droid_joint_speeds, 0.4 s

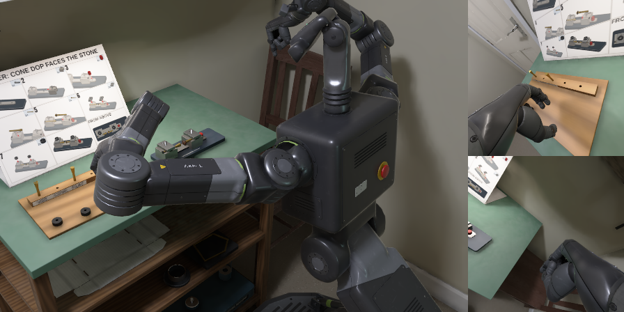R joints 123 56 -65 117 -91 105 -122, 431 -234 253, 0 -1 -100, 100 0 0, 0, tips 22 44 80, 18 48 125, 6 44 75, -10 40 66, -22 38 59. L joints 135 68 -118 123 67 -94 101, 464 364 71, 1 -1 -100, -65 -76 0, 42, tips 15 -19 125, 23 -75 126, 6 -75 125, -10 -41 66, -22 -39 59. Torso joints 180. Camera -457 897 810, 57 -61 -55, -72 -69 2

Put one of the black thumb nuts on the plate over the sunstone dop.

[-0.03, 0.01, -0.01, 0.02, -0.02, -0.02, 0.00, 1.00, 0.000, 0.000, 0.000, 0.000, 0.000, 0.000, 0.000, 0.000, 0.000, 0.000, 0.000, 0.000, 0.000, 0.000, 0.000, -0.13, 0.21, -0.01, -0.37, -0.09, -0.32, 0.30, 0.61, 0.000, -0.001, 0.000, 0.000, 0.007, -0.001, 0.000, 0.003, -0.001, 0.000, 0.000, 0.000, 0.000, 0.000, 0.000, 0.009]
